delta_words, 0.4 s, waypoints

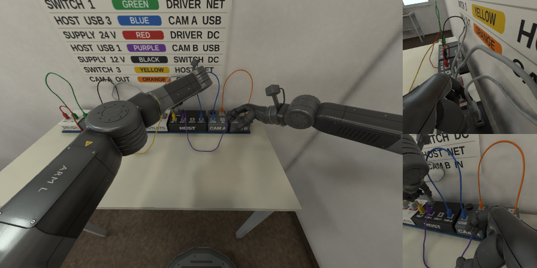R 121 338 402, -71 71 0, 1 1 100, 47, tips 15 16 124, 24 78 125, 7 78 125, -10 41 65, -22 39 59. L -121 354 573, -6 87 48, 100 5 3, 8, tips 15 -34 124, 16 -68 125, 7 -45 63, -10 -43 56, -22 -42 51. Base. Head 0 35. Camera 467, 0 70 71, 100 0 0

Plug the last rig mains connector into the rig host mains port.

R near 1 tipaway 0 close 1t500500500i500500500m500501500r500500500l500500499 L right 1 down 5 near 1 ccw 2 close 8t502484495i502516496m500500500r500500500l501500501 B500499500
